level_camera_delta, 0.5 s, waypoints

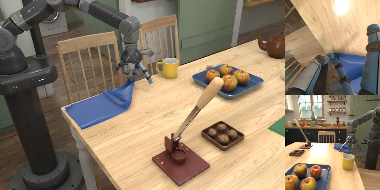R -68 562 1110, 0 100 0, -62 0 -79, 0, tips 0 -6 149, 107 0 135, -1 10 149, -110 0 133. Camera 603, -2 51 86, 100 4 0

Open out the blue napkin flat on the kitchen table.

R512520509500496499531t500482499i508500495m501513498r496500496
